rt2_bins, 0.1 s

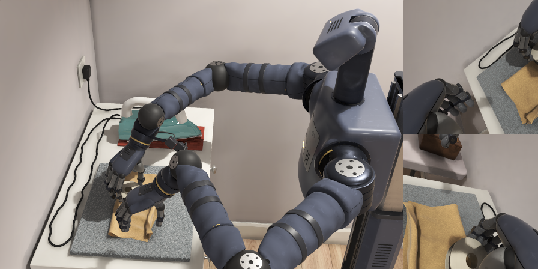R 602 -4 878, -1 -1 -100, 65 76 -1, 63, tips 14 8 124, 21 85 126, 4 87 125, -13 81 122, -27 83 109. L 533 182 945, 0 0 -100, -100 0 0, 60, tips 15 -9 125, 21 -85 125, 4 -84 125, -13 -84 122, -27 -86 109. Camera 358 1128 1889, 3 -81 -58, -100 -6 3

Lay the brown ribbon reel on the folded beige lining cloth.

0 128 128 127 128 128 128 128 128 128 128 128 128 128 128 128 128 128 128 128 128 128 128 128 128 128 128 128 128 97 128 128 128 128 128 128 128 128 128 128 128 128 128 128 128
